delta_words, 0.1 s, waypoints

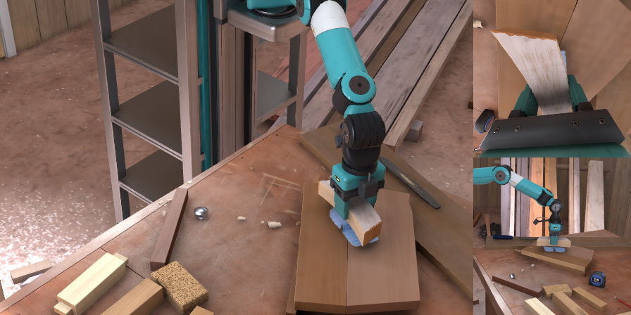R 241 1038 1235, 0 100 0, 91 0 42, 50. Camera 1137, 0 60 80, 100 0 0

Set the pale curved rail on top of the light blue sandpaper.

R right 4 down 10 near 6 tipaway 0 close 10
